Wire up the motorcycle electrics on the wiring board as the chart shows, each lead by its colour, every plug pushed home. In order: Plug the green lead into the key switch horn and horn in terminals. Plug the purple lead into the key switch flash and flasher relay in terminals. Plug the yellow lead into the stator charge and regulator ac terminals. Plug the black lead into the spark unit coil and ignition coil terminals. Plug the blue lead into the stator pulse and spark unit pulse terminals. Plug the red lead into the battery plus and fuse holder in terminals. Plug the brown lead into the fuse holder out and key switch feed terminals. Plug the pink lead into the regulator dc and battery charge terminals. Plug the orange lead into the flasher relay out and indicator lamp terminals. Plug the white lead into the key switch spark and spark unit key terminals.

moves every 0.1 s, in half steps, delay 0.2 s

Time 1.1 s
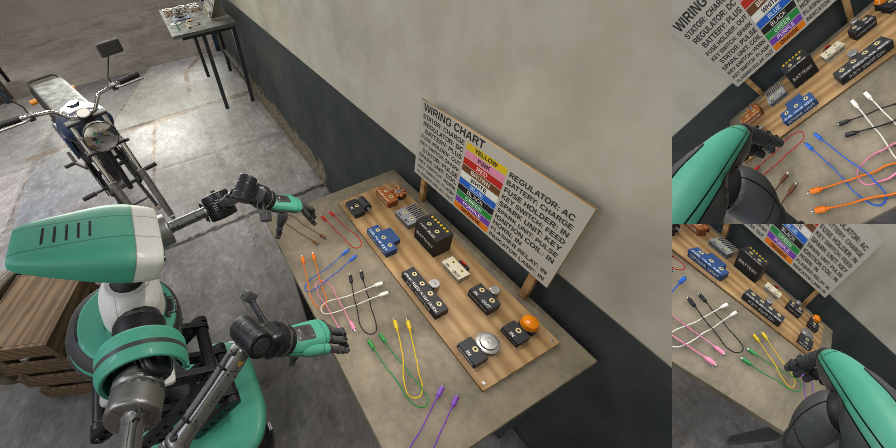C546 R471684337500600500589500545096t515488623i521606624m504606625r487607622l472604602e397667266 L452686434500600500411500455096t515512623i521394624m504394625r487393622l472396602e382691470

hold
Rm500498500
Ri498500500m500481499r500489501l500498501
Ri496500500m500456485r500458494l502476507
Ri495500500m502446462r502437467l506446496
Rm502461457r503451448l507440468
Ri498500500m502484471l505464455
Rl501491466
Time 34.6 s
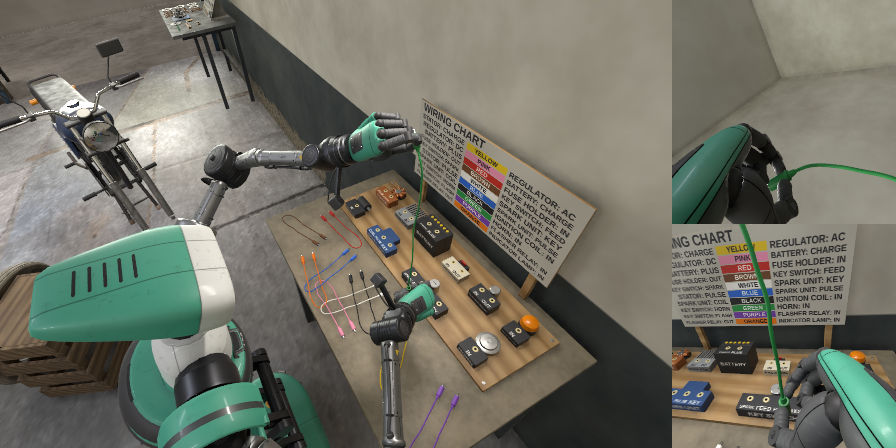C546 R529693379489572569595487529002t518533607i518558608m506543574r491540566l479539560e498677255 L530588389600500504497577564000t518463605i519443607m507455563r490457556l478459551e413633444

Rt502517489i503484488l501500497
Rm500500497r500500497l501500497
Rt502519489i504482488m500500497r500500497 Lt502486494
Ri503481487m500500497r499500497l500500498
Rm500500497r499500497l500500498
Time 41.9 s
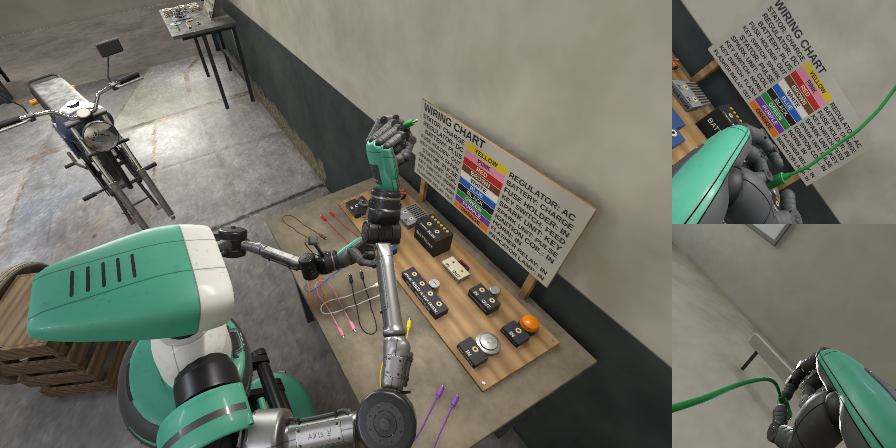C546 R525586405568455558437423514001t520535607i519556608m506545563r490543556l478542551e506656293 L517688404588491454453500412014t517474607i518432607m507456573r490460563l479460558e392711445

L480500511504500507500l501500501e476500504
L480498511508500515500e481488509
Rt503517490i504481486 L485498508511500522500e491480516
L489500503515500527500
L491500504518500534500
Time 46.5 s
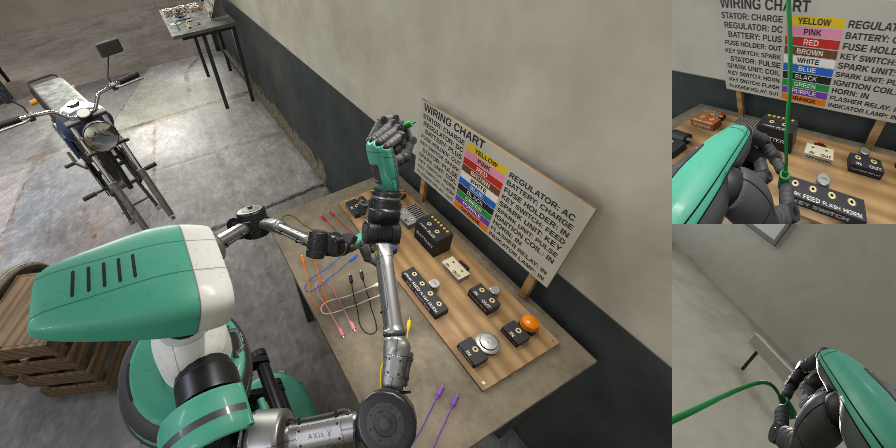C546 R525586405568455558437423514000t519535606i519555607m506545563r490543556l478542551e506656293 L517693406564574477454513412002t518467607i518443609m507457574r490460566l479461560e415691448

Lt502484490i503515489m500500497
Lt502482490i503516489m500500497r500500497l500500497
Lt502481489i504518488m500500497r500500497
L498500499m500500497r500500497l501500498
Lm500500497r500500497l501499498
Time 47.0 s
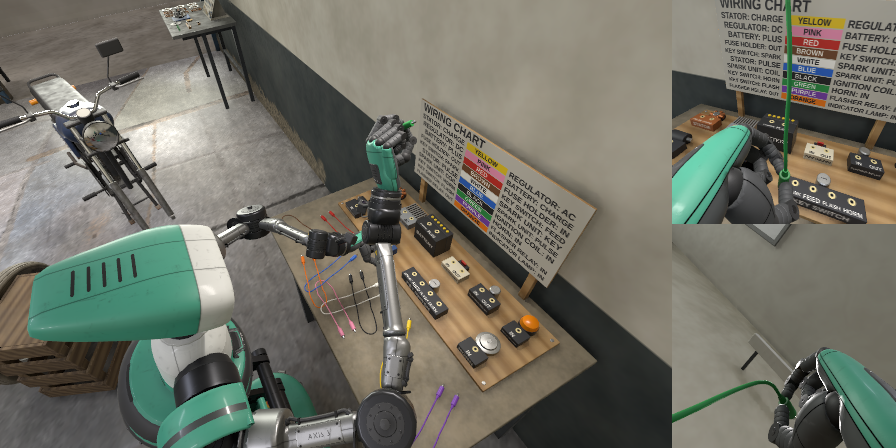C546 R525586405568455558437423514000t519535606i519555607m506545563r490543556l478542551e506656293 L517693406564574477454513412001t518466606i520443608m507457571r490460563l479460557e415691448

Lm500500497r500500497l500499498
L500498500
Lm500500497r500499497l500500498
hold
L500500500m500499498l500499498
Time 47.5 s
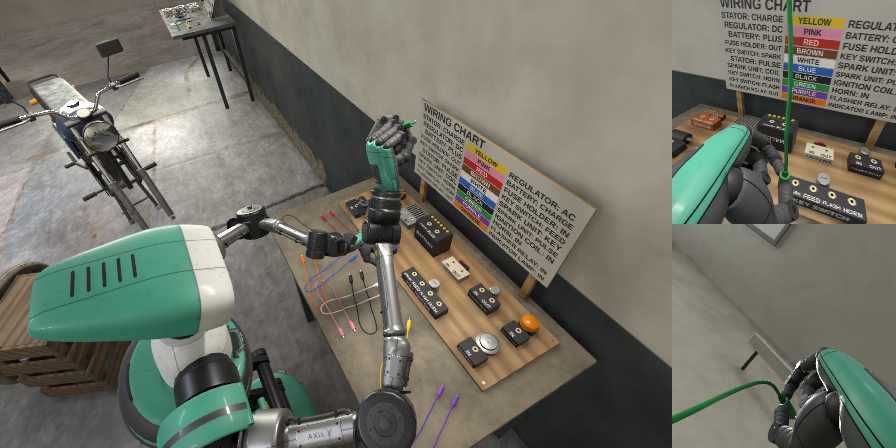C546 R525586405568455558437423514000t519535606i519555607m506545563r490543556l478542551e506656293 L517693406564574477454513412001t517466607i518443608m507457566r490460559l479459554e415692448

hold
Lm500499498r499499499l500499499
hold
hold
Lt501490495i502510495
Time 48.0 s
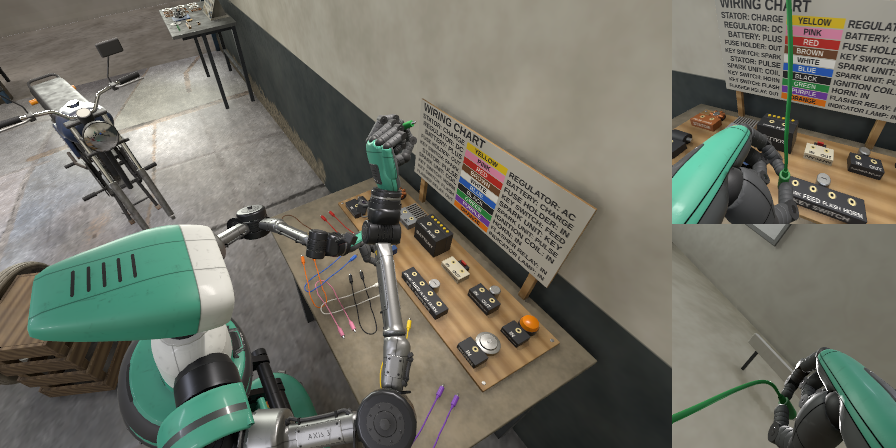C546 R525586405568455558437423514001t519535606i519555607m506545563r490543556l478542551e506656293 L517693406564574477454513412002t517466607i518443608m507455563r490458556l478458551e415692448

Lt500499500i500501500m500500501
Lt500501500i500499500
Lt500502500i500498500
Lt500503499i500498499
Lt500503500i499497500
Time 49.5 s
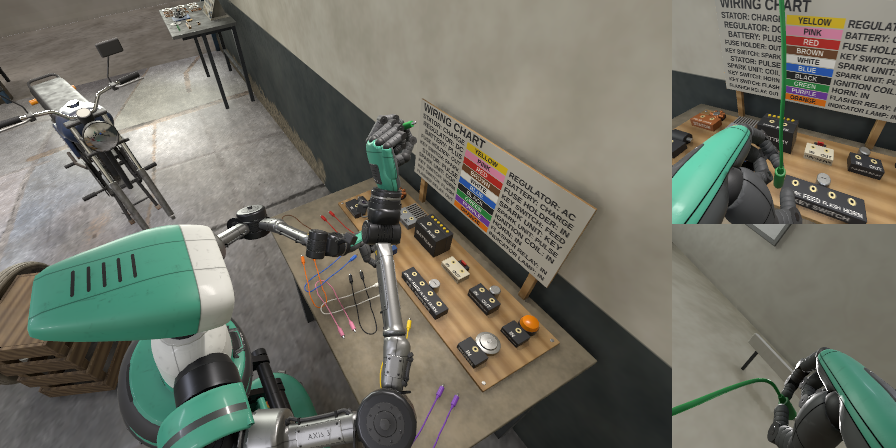C546 R525586405568455558437423514001t519535606i519556607m506545563r490543556l478542551e506656293 L517693406564574477454513412011t517472606i517434608m507457574r490460565l479461559e415692448

hold
hold
hold
L499498504497500503500
L498498508495500505500
L498496508495500505500
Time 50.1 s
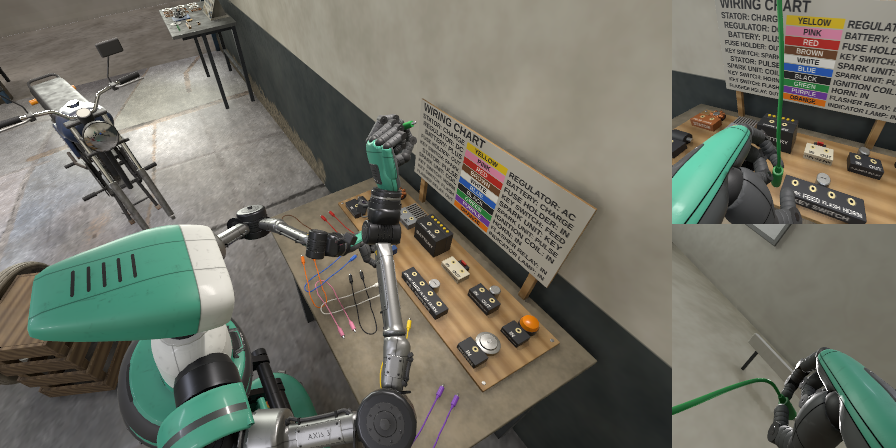C546 R525586405568455558437423514001t519535606i519556607m506545563r490543556l478542551e506656293 L517693406564574477454513412011t517472606i517434608m507457574r490460566l479461560e415692448

L498498506495500505500
hold
Rt501517491
hold
hold
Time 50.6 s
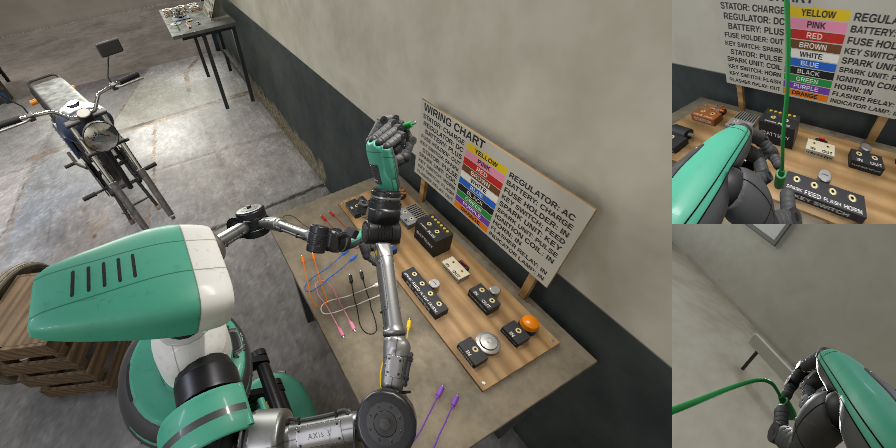C546 R525586405568455558437423514001t519535606i519556607m506545563r490543556l478542551e506656293 L517692407561575474453507412011t517472606i517434608m507457574r490460566l479461560e415691448

hold
L499498502503500497500
L499498504505500495500e492492506
L499498504e494492507
Le497496503
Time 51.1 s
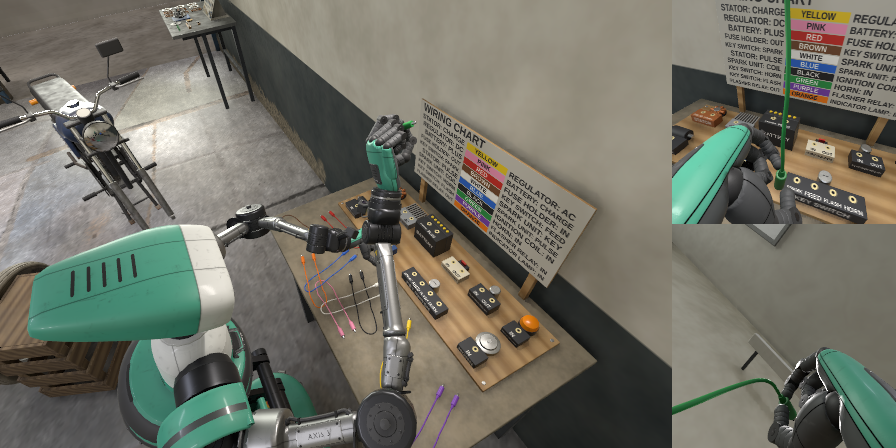C546 R525586405568455558437423514001t519535606i519556607m506545563r490543556l478542551e506656293 L517692408562574475454509412011t517472606i517434608m507457574r490460566l479461560e414691449

L498500499
hold
hold
hold
hold
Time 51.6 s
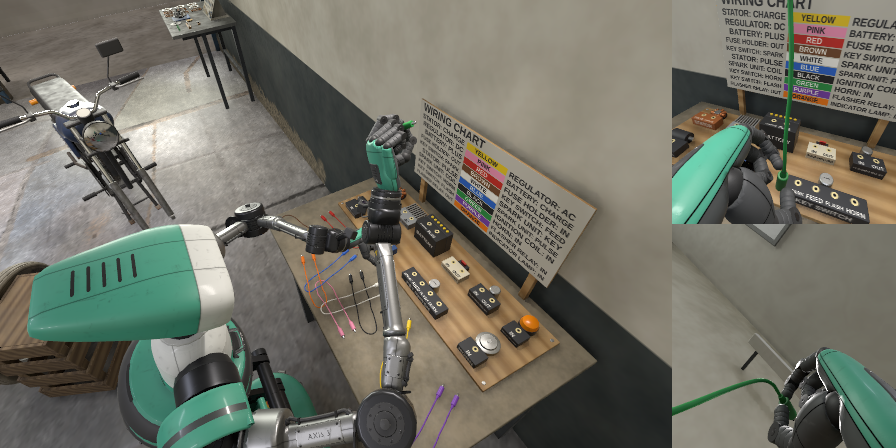C546 R525586405568455558437423514001t519535606i519556607m506545563r490543556l478542551e506656293 L517692408562574476454510412011t517472606i517434608m507457574r490460566l479461560e414690449

Lt500495500i501506500
hold
L500498500i501506500
Lt500498500i500506500
Li500506500
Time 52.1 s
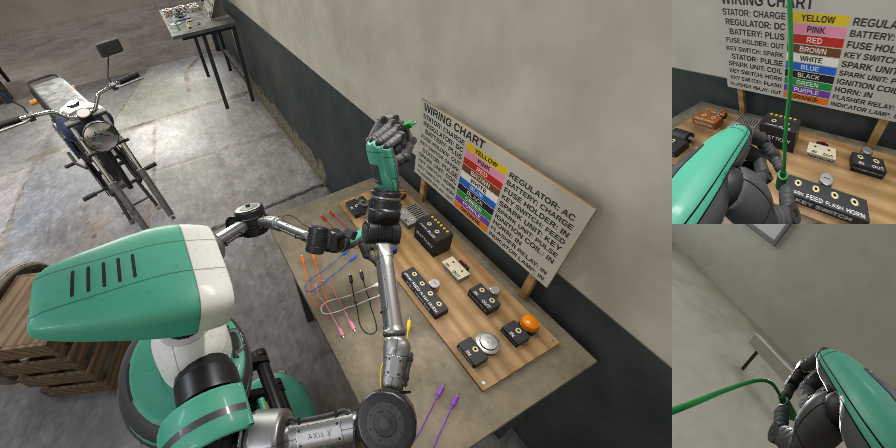C546 R525586405568455558437423514001t519535606i519556607m506545563r490543556l478542551e506656293 L517692408562574476454510412004t517468607i518440608m507457574r490460566l479461560e414690449

Lt500501500i500501499
Lt501495497i501506496m500500499r500500499l500500499
Lt502487492i503512491m500500497r500500497l500500497
Lt503482490i504516489l501500497
Lt502484491m500500497r500500497
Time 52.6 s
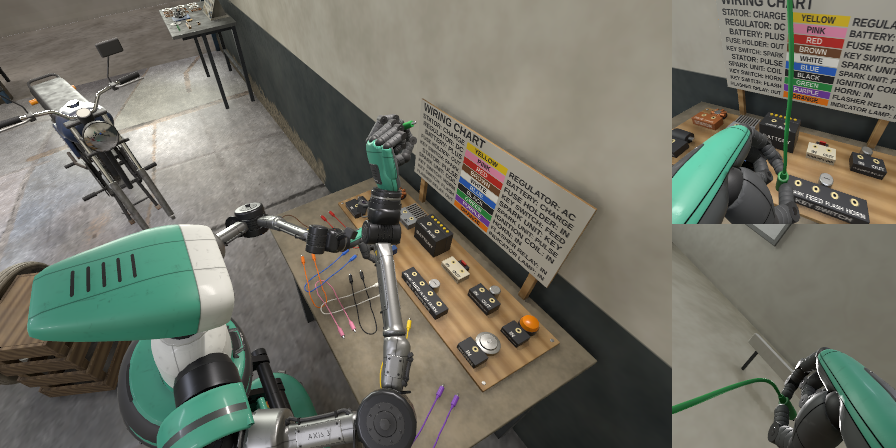C546 R525586405568455558437423514001t519535606i519556607m506545563r490543556l478542551e506656293 L517692408562574476454510412001t518466606i519444608m507457572r490460565l479461558e414690449

Lt501486494i503514492m500500497r500500497l501499498
Lt500491497i502511495m500500497l501500498
Lt500494498i502509496m500500497r500500497l500500498
Lt501493497m500500497l500500498
Lm500500497r499500497l500500498
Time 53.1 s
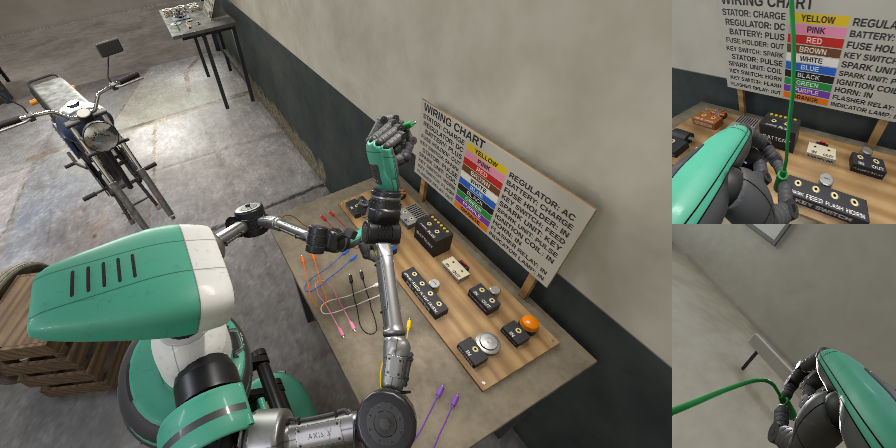C546 R525586405568455558437423514001t519535606i519556607m506545563r490543556l478542551e506656293 L517692408562574476454510412000t517465606i519444608m507457568r491460560l479460555e414690449

hold
L500500500m500499498r500499498l500499498
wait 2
Lm500499499r499498499l500499499
Rt500517492
Lt501494497i500508495
Lt500498499i500503498r500501500
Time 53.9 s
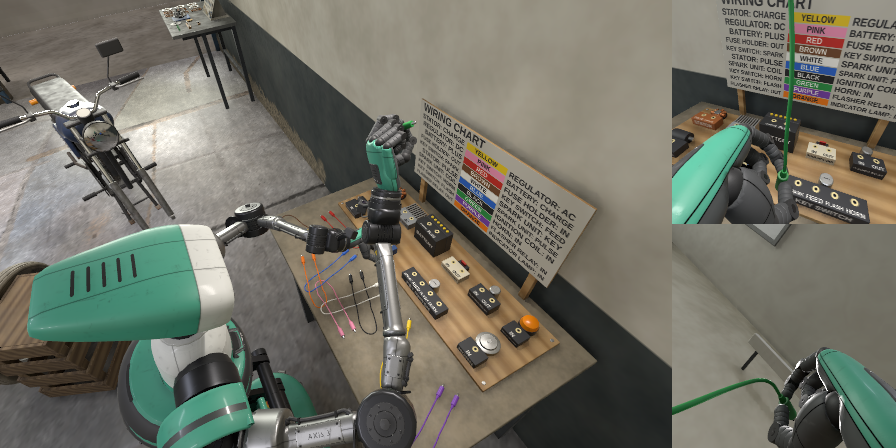C546 R525586405568455558437423514001t519535606i519556607m506545563r490543556l478542551e506656293 L517692408562574476454510412001t518465606i520444608m507456563r490459557l479459551e414690449

Lt500501500i501500500m500501501l500501501
Li501499500r501501501
Lt500502500i500499500
Lt500503500i500498500
Lt500505500i500494500m500500501r500500501
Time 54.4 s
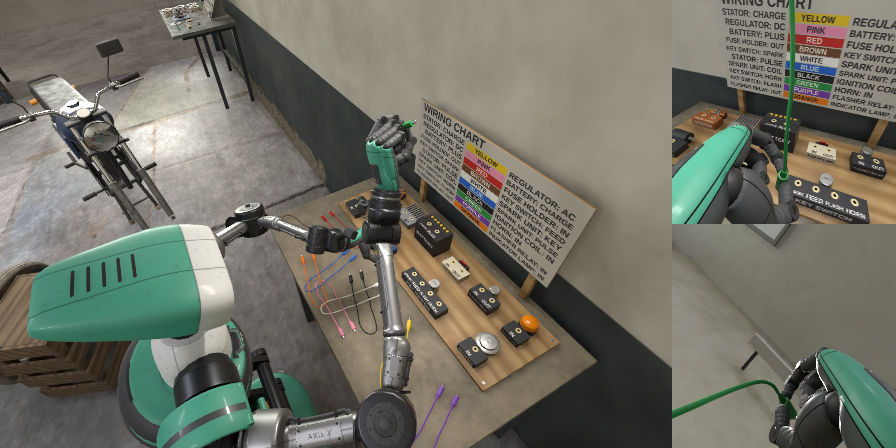C546 R525586405568455558437423514001t518535606i519556607m506545563r490543556l478542551e506656293 L517692408562574476454510412003t518467606i520442609m507456564r490459557l478459552e414690449

Lt500506501i499492499m500501505r500502503l501501504
Lt500503500i498494499m500500506r499501506l501501503
Lt499500500m499500506r499500504
Lt500499500i499500500m499500505r500500503l501501503
Lt500499500m500500504r500500502
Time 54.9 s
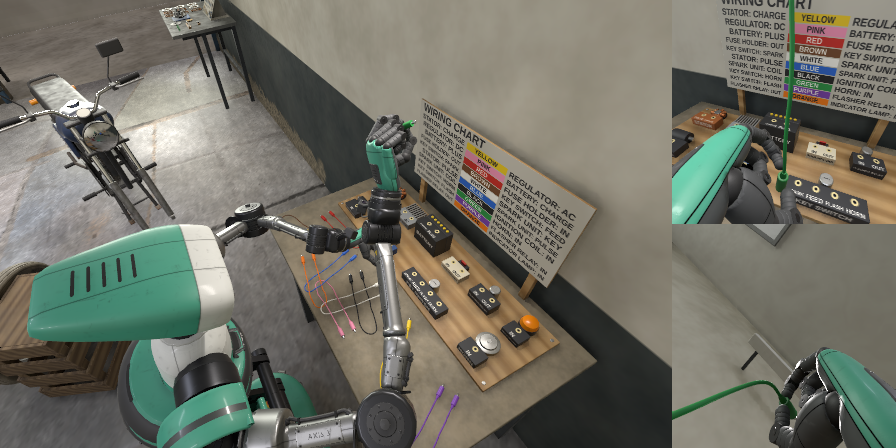C546 R525586405568455558437423514001t518535606i519556607m506545563r490543556l478542551e506656293 L517692408562574476454510412013t518473607i519435608m507457568r491461560l479460555e414690449

Lr500500502
Lm500500501r500500502l500500502
Lr500499501
Lr500499501
Ll500500501
hold
L498498499
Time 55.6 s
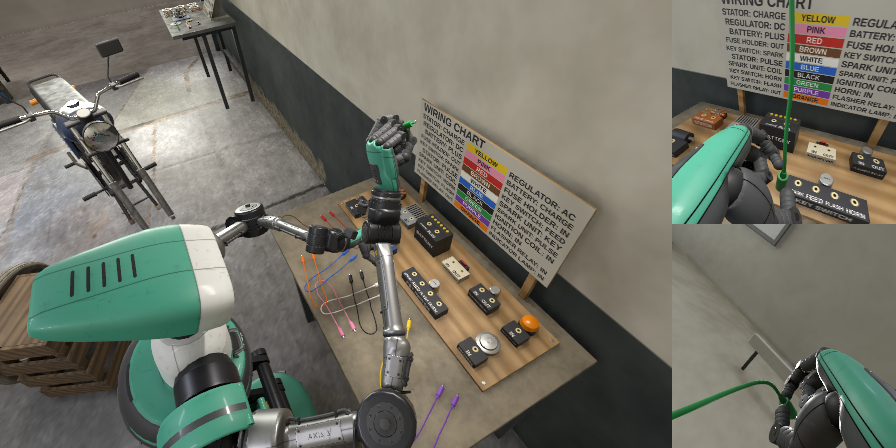C546 R525586405568455558437423514001t518535606i519556607m506545563r490543556l478542551e506656293 L517692408562574476454510412011t517472606i518434608m506457574r490460566l479461559e414690449

L496496499502500499500
L496496499504500499500
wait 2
Lt500498500i500502500
Lt500495500i500505500
Li500505500
Li500505500
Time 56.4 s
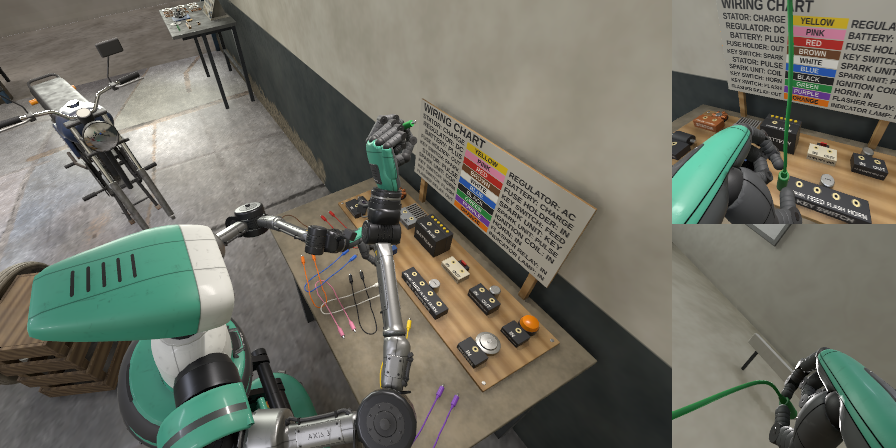C546 R525586405568455558437423514001t518535606i519556607m506545563r490543556l478542551e506656293 L516692408563574477454512412010t517471606i518436608m506457574r490460566l479461559e414690449

Lt500498500i501505500
Li501505500
Lt500501500i500501499
Lt501495497i501506496m500500499r500500499l500500499
Lt502488493i503512492m500500497r500500497l500500498
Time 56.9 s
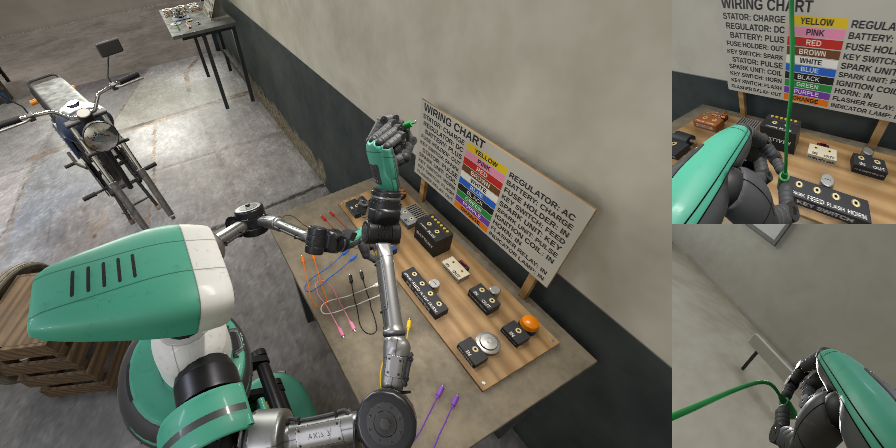C546 R525586405568455558437423514001t518535606i519556607m506545563r490543556l478542551e506656293 L516692408563574477454512412002t517467607i519442609m506457574r490460566l479461559e414690449

L498500499t502482489i503516489l501500497
Lt502484491i500516489m500500497r500500497
Lt503483492i497516490m500500497r500500497l501499497
Li501518488m500500497r500500497
Lt505484492i503517489m500500497r500500497l500500498
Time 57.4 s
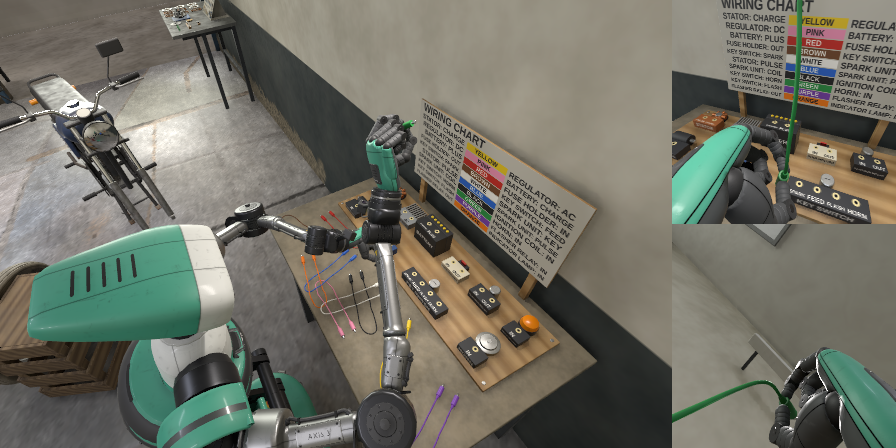C546 R525586405568455558437423514001t518535606i519556607m506545563r490543556l478542551e506656293 L516692408563574477454512412000t515464604i521443608m506457571r490460563l479461557e414690449

Lt505489494i502513491m500500497r500500497l500500498
Lt504493496i501509494m500500497l500500498
Lm500500497r499499498l500499498
Li502508495
Lm500499498l500499499
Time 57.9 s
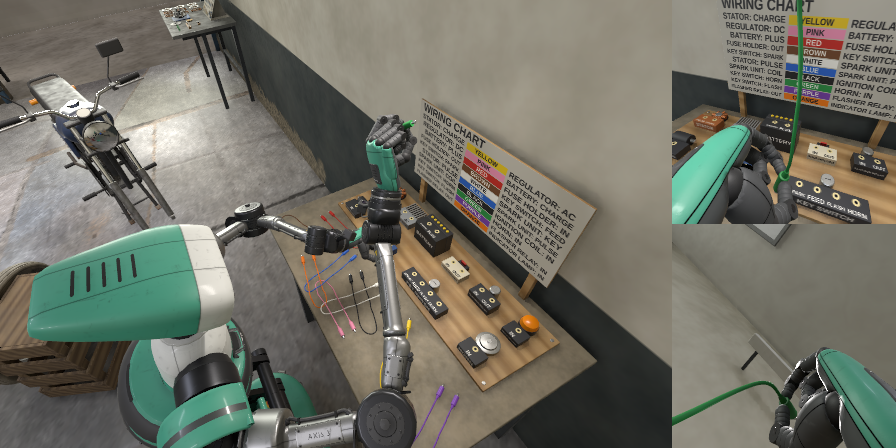C546 R525586405568455558437423514001t518535606i519556607m506545563r490543556l478542551e506656293 L516692408563574477454512412000t518465606i518443608m506457566r491460558l479460553e414690449

Lt501496498i501505498m500499500
Lt500499500i500501500m500500501l500501500
Lt500501500i500499500
Lt500502500i500499500
Lt500503500i499498499
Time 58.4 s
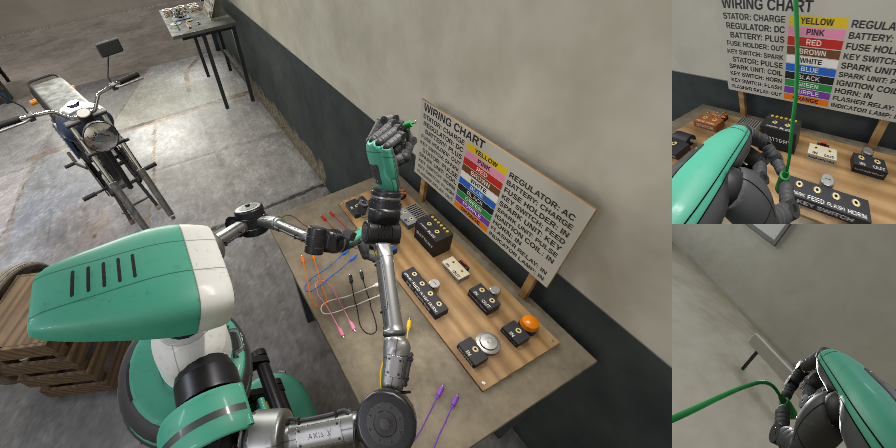C546 R525586405568455558437423514001t518535606i519556607m506545563r490543556l478542551e506656293 L516692408563574477454512412002t519466606i519443609m506456564r490459557l478460552e414690449

Lt500503500i499498499r501500500
Lt499506501i499493499m500501503r500500502l501500503
Lt499503500i499494500m500500506r500499504
Lm500500506r500501505
Lm500500506r500500503l500500504
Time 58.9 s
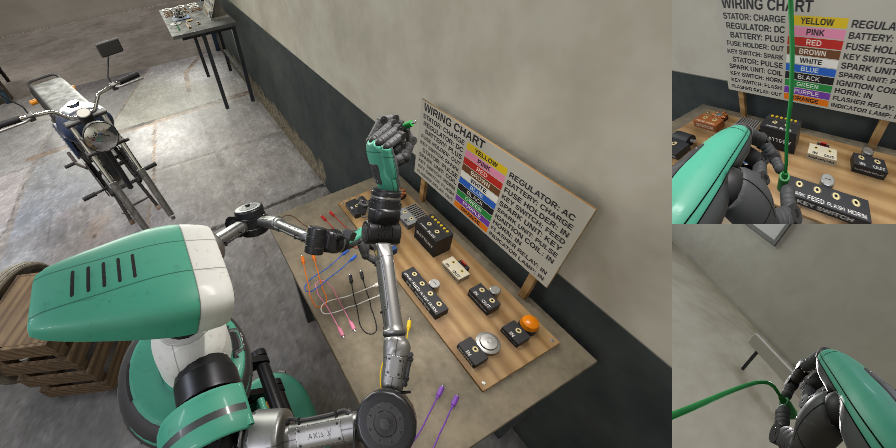C546 R525586405568455558437423514001t518535606i519556607m506545563r490543556l478542551e506656293 L516692408563574477454512412008t518471606i518439607m506457565r490459558l478461552e414690449

Lm500500504r500500502
Lr500500502l500500504
Lr500501503l500500502
Lr500500502
Lm500500501r500500502
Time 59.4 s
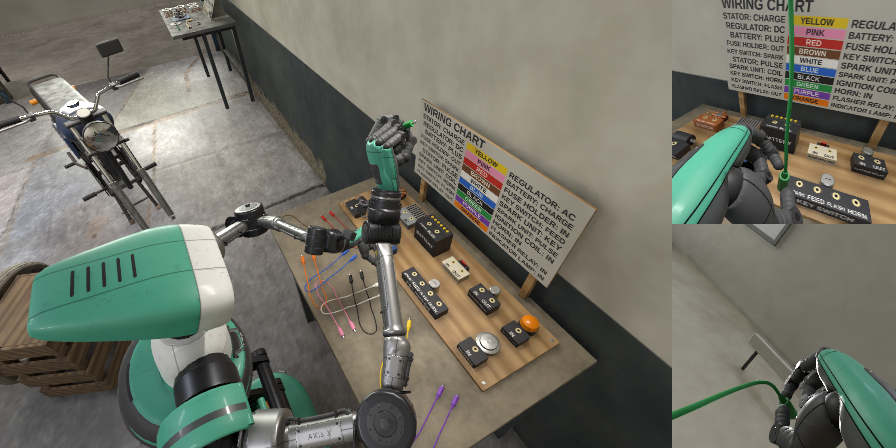C546 R525586405568455558437423514001t518535606i519556607m506545563r490543556l478542551e506656293 L516692408563574477454512412012t518472606i517434608m506457573r490460564l478461559e414690449

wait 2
Lt500495500i501505500
hold
Li501505500
Lt500498500i500505500
Li500505500
Lt500498500i501505500
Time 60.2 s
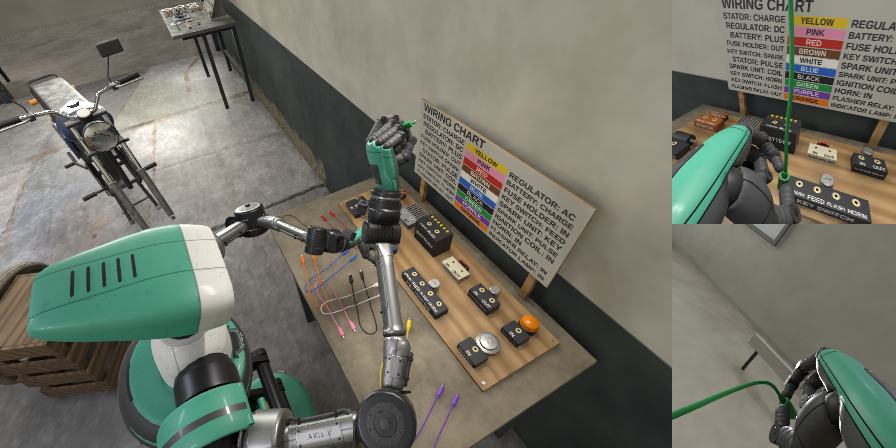C546 R525586405568455558437423514001t518535606i519556607m506545563r490543556l478542551e506656293 L516692408563574477454512412004t518467606i518440608m506457574r490460566l478461559e414690449

Lt500499498i500503498
Lt501491495i502508494m500500498r500500498l501500498
Lt502484491i503514490m500500497r500500497
Lt502483490i503516489m500500497r500500497l501500497
Lt502482490i503518489m500500497r500500497
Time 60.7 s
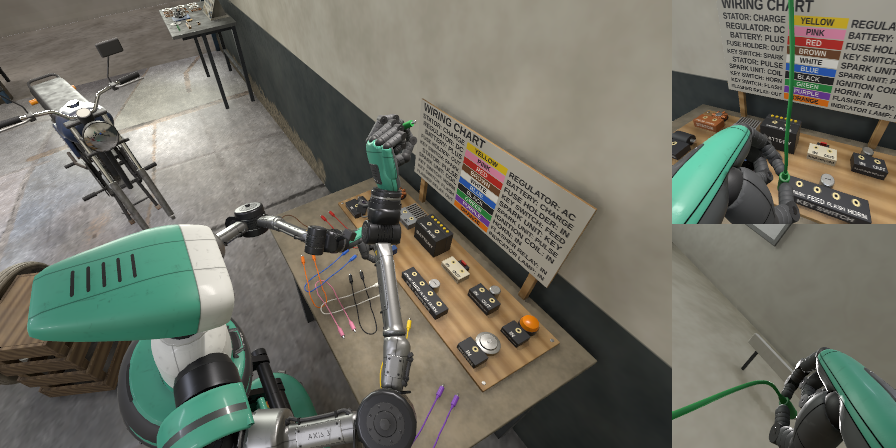C546 R525586405568455558437423514001t518535606i519556607m506545563r490543556l478542551e506656293 L516692408563574477454512412002t518467606i519443608m506457574r490460566l479461559e414690449

Lt502481489m500500497r500500497l500500498
L501500498i503518488m500500497r500500497l500500498
Lm500500497r500500497l500499498
hold
Lm500500497r500499497l500499498
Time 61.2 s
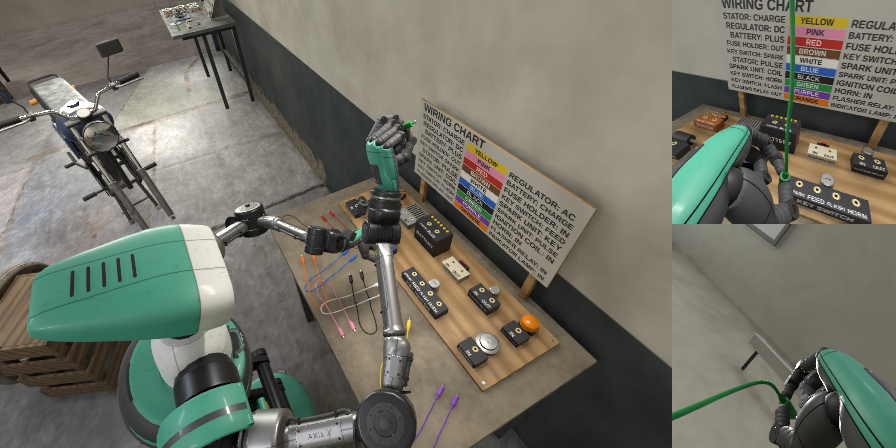C546 R525586405568455558437423514001t518535606i519556607m506545563r490543556l478542551e506656293 L516692408563574477454512412001t518466606i519443608m506457569r490460561l479461555e414690449

hold
Lt502485491i503515490m500500498
Lt501494497i501506497m500500501r500500501
Lt500501500i500499500m500500502l500500501
Lr500501501
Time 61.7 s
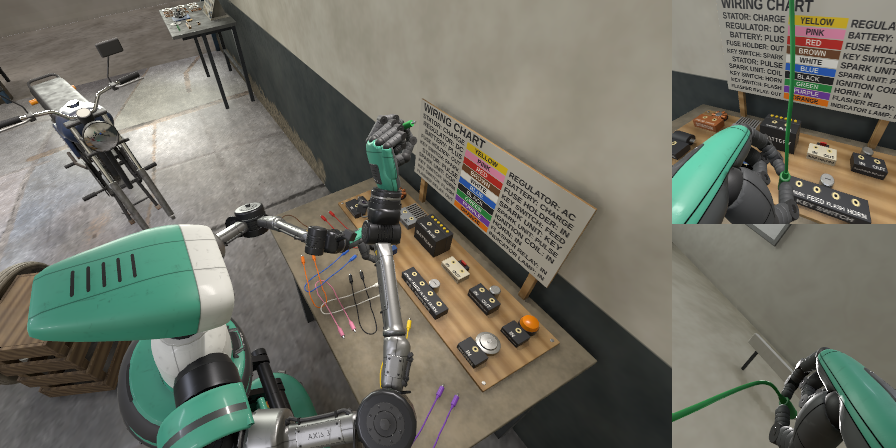C546 R525586405568455558437423514001t518535606i519556607m506545563r490543556l478542551e506656293 L516692408563574477454512412001t518466606i519443608m506457565r491459557l479459552e414690449

Lt500502500i500498500
Lt500503500i500498500
Lt500506501i500494499m500500501r500500501l500501501
Lt499505501i499493499m500500504r500500502l500500502
Rt502517492 Lt499502500m500500505r499499505l500500502
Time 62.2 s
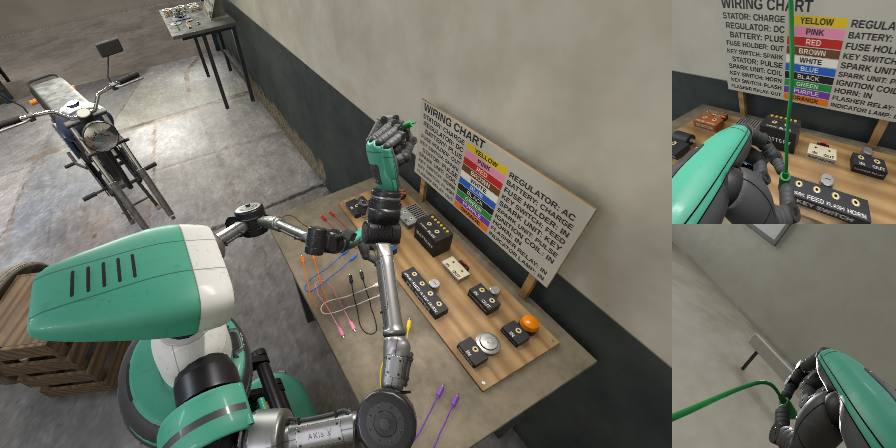C546 R525586405568455558437423514001t518535606i519556607m506545563r490543556l478542551e506656293 L516692408563574477454512412005t518468606i519441609m506457567r491460559l478459553e414690449

Lm500500505l500500502
Lt500499499r500500504
Lm500500502r500500502l500500502
Lr500500502
Ll500500502
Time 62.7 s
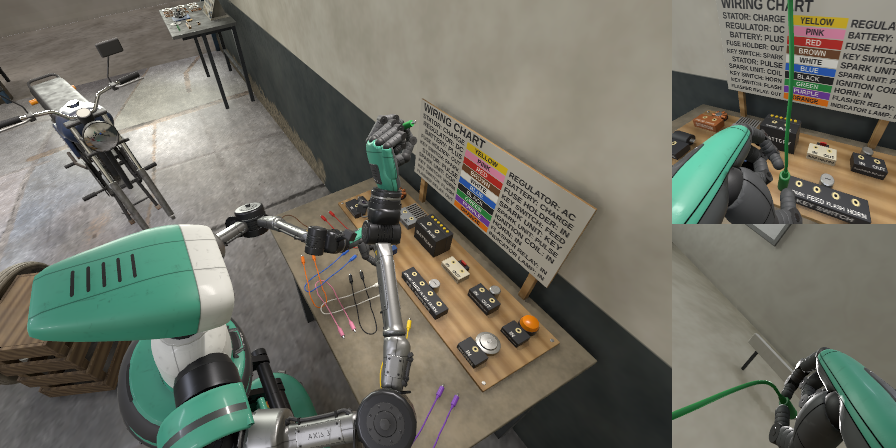C546 R525586405568455558437423514001t518535606i519556607m506545563r490543556l478542551e506656293 L516692408563574477454512412012t517472607i518434608m506457573r490460564l478460556e414690449

hold
hold
L501500498498500501500
L501498498497500503500l501501501
L501498498
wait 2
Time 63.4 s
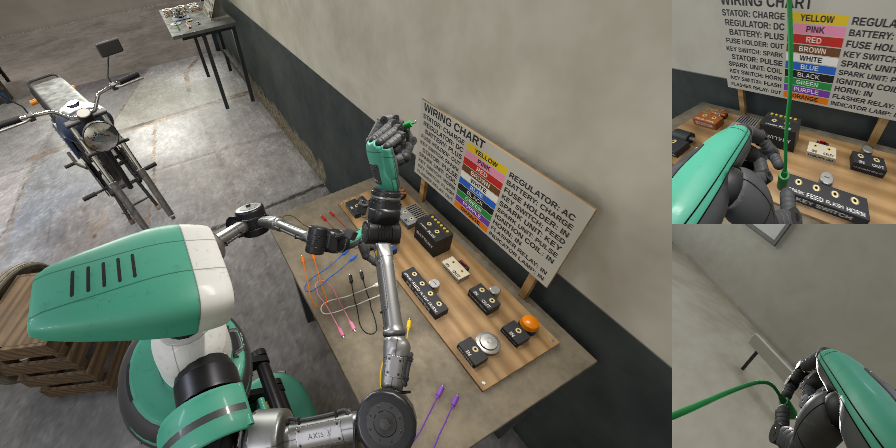C546 R525586405568455558437423514001t518535606i519556607m506545563r490543556l478542551e506656293 L517692407562575476454510412012t517472606i518434608m506457574r490460566l478461559e415690449

hold
Lt500495500i500505500
hold
L500498500i500505500
Lt500498500i501505500
Li501505500
Lt500498500i501505500
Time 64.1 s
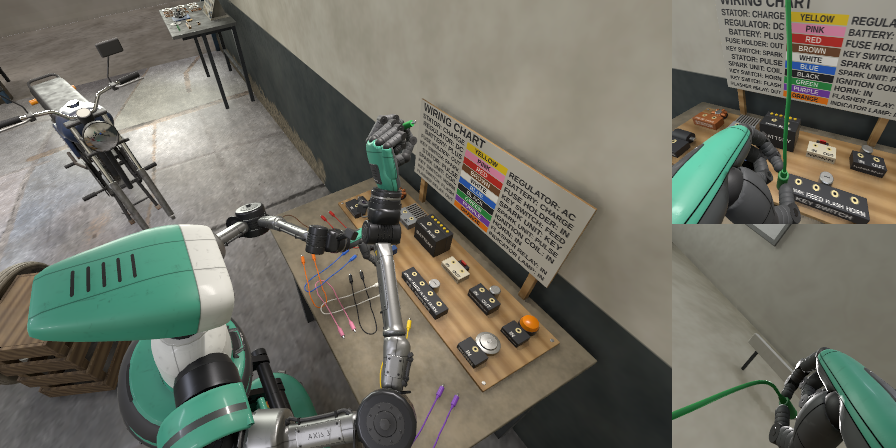C546 R525586405568455558437423514001t518535606i519556607m506545563r490543556l478542551e506656293 L517692407562575476454510412004t517467606i518439608m506457574r490460566l479461559e415690449

Lt500499498i500503498
Lt501491495i501509494m500500498r500500498l500500498
Lt502484491i503514490m500500497r500500497
Lt503483490i504516489m500500497r500500497l501500497
L500500500t503481490i504518489m500500497r500500497
